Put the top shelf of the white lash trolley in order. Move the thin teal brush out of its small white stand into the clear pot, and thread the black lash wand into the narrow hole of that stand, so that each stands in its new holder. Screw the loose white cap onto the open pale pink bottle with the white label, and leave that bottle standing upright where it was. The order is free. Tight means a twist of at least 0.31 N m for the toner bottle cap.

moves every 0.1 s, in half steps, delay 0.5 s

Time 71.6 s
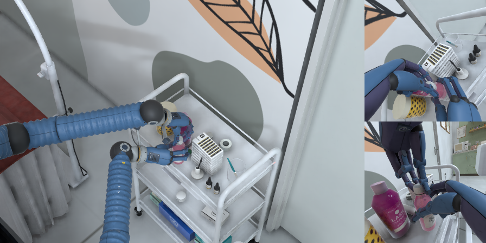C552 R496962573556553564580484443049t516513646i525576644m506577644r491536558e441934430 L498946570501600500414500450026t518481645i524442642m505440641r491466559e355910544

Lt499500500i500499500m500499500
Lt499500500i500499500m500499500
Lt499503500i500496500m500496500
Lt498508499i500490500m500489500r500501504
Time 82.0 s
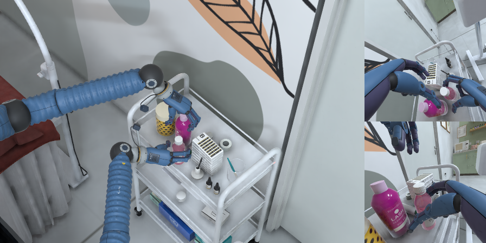C552 R496962572556553564581485443080t515494642i523588642m507588642r491531571e441935429 L497924570501600500403501526070t515501643i524416642m506416642r491469570e358893555

R468464457e500516469
R464464456e496516471 L501496496
R465464461e495514475
R479474473
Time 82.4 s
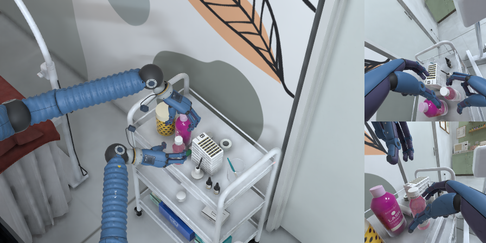C552 R490957566555553564581485443080t515494642i523588642m507589642r491531571e441939423 L497923570501600500403501526070t515501643i524416642m506416642r491469570e358893555

hold
hold
hold
hold
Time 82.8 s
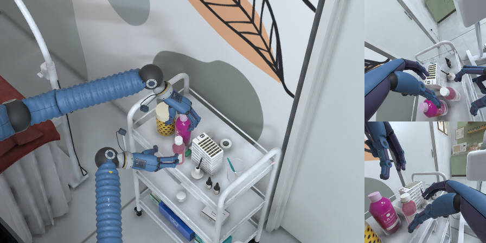C552 R483950557555553565581485443080t515494642i523588642m507589642r491531571e440942415 L497923570501600500403501526070t515501643i524416642m506416642r491469570e358893555

hold
hold
hold
hold
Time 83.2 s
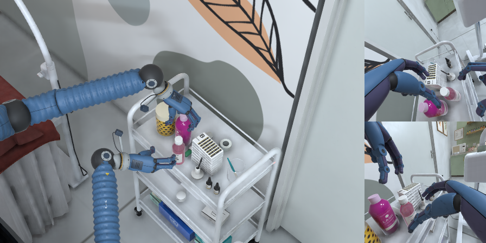C552 R482949556556553564581485443080t515494642i523588642m507589642r491531571e440943414 L497924570501600500403501526070t515501643i524416642m506416642r491469570e358893555

hold
hold
hold
hold
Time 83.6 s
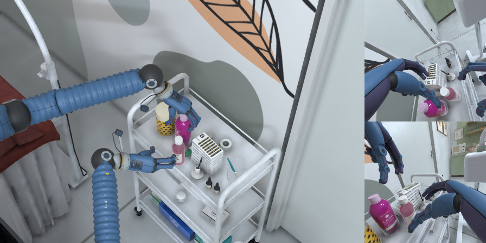C552 R482949556556553564581485443080t515494642i523588642m507589642r491531571e440943414 L497923570501600500403501526070t515501643i524416642m506416642r491469570e358893555

hold
hold
hold
hold
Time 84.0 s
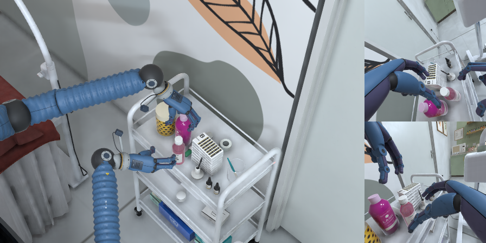C552 R482949556556553564581485443080t515494642i523588642m507589642r491531571e440943414 L497923570501600500403501526070t515501643i524416642m506416642r491469570e358893555

hold
hold
hold
hold
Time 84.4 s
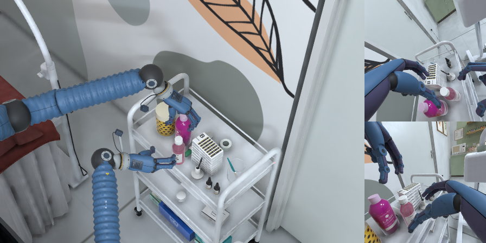C552 R482949556556553564581485443080t515494642i523588642m507589642r491531571e440943414 L497923570501600500403501526070t515501643i524416642m506416642r491469570e358893555

hold
hold
hold
hold
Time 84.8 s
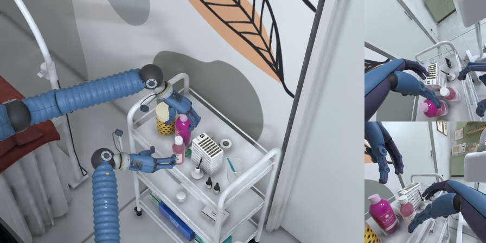C552 R482949556556553564581485443080t515494642i523588642m507589642r491531571e440943414 L497923570501600500403501526070t515501643i524416642m506416642r491469570e358893555

done
